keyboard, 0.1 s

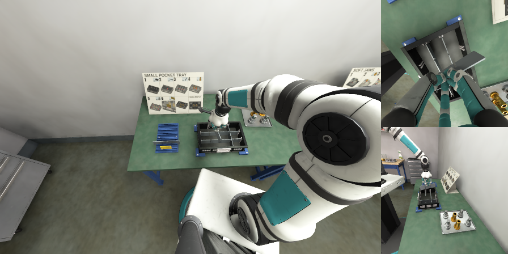R 145 631 400, -2 100 7, 96 -1 28, 2, tips 0 -2 145, 10 -2 148, 6 11 146, -6 11 146, -10 -2 148. Base. Camera 799, 0 85 53, 100 0 0

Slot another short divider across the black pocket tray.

> d12 f3 e3 z15
